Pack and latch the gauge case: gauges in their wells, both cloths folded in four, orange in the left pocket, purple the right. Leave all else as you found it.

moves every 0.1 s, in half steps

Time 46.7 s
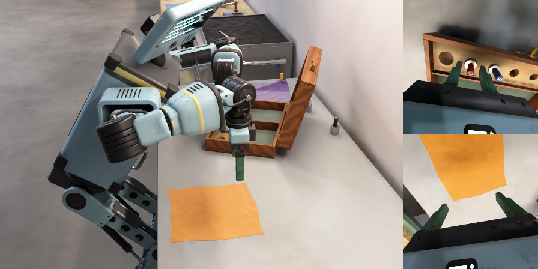C528 R518659506500600500500500600110e449617474 L514684616500600500529500596040e522634693

L500460500
L500440500
L502432502
L510428518500498500500
L519436537498498498500
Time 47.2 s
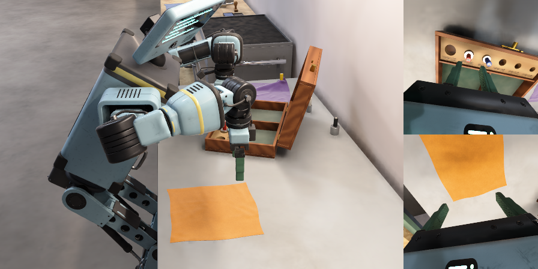C528 R518659506500600500500500600110e449617474 L515666619501600500528500596040e520626694

L532458557499498494500
L541480570499496490500
L544494577497494490500e475502577
L544500577497496490500e471504579
L544500577499496490500
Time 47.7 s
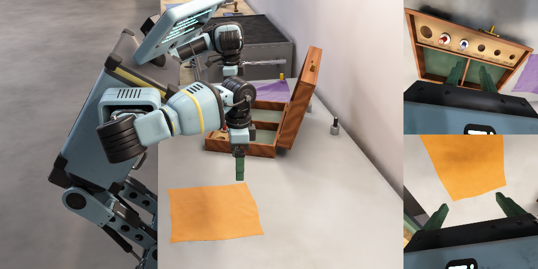C528 R518659506500600500500500600110e449617474 L526662638510600498525500597040e514625712

L543498579499496490500
L543498579497496490500
L542498577497496492500
L544498577499496492500
L544498577499496490500
